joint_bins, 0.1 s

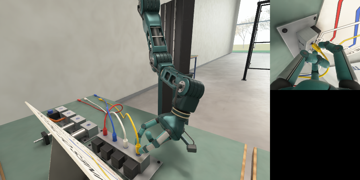R joints -74 29 56 -20 -84 83, 365 408 74, 86 -13 -50, 50 -3 87, 30, tips 0 30 106, 17 10 153, -17 10 153. Torso joints 807. Base. Camera 540 733 387, -41 -86 -30, -89 44 -4

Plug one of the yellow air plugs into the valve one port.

129 127 132 128 127 128 51 128 128 128 128 128 128 128 128 128 128 128 128 128
